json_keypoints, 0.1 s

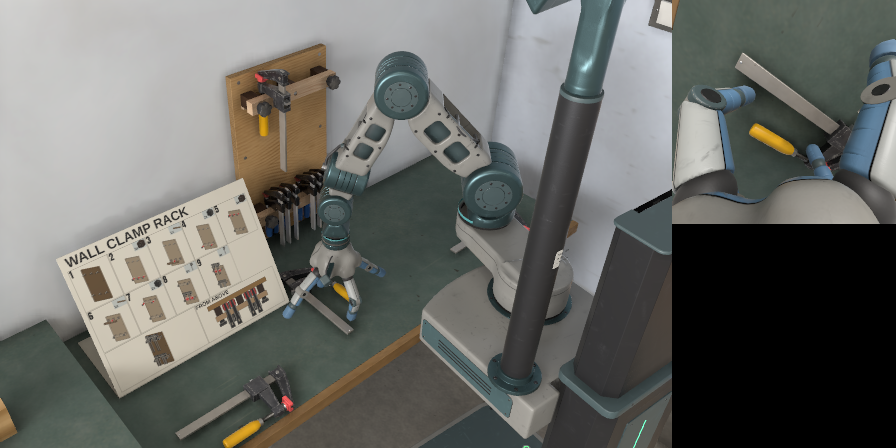R 410 205 27, 0 0 -100, 100 -3 0, 105, tips 0 -62 157, 122 0 139, 0 62 157, -124 0 138. Base. Camera -533 855 1119, 65 -45 -61, -57 -82 0
{"arm": {"points": [410.4, 205.4, 146.8, 347.7, 207.2, 27.0, 472.3, 203.4, 26.6], "thumb": [0.0, -61.8, 157.0], "index": [122.5, 0.0, 138.6], "middle": [0.0, 61.8, 157.4], "ring": [-123.8, 0.0, 138.3]}, "base": [0.0, 0.0, 0.000]}

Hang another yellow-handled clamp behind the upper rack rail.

{"arm": {"points": [410.4, 205.4, 141.2, 347.9, 207.5, 21.3, 472.5, 203.7, 21.1], "thumb": [0.0, -62.4, 157.0], "index": [123.0, 0.0, 138.1], "middle": [0.0, 62.1, 157.4], "ring": [-124.3, 0.0, 138.3]}, "base": [-0.1, 0.0, 0.000]}
